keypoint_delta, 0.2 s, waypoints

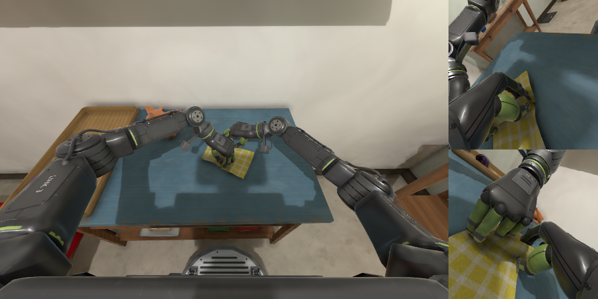R 28 547 462, -34 93 12, -87 -36 32, 18, tips 15 32 123, 24 64 125, 6 65 124, -10 40 65, -21 39 59. L -3 554 370, 4 100 -1, -94 4 35, 0, tips 16 -40 123, 24 -54 125, 7 -53 125, -10 -43 56, -22 -42 51. Base. Head 0 51. Camera 1332, 0 78 62, 100 0 0

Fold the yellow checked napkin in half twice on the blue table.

R499501500496497502511504497t500504501i500495500m500493501r500501501l500499501 L500501500t501484494i497509496m499508496r500500500l501500500 B500500500 E500499
